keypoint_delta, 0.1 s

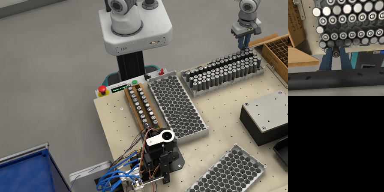R 334 1055 1159, 0 100 0, -94 0 -34, 17. Camera 1144, -7 76 65, 100 9 0

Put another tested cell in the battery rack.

R500502500495500498506500502
